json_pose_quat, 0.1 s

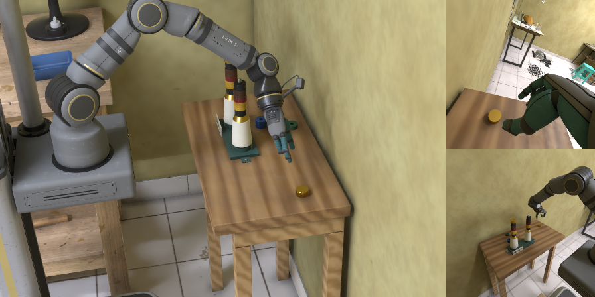R 558 -90 115, 35 -14 -93, -36 -93 0, 28, tips 13 11 104, 12 67 105, 6 36 63. Base. Camera 172 -1542 1129, 13 82 -55, 98 -18 -5
{"arm": {"position": [0.558, -0.090, 0.115], "rotation": [0.037, 0.965, -0.181, 0.186], "gripper": 0.028, "thumb": [0.013, 0.011, 0.104], "index": [0.012, 0.067, 0.105], "middle": [0.006, 0.036, 0.063]}, "base": [0.000, 0.000, 0.000]}

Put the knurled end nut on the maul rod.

{"arm": {"position": [0.564, -0.106, 0.066], "rotation": [0.040, 0.962, -0.197, 0.185]}}
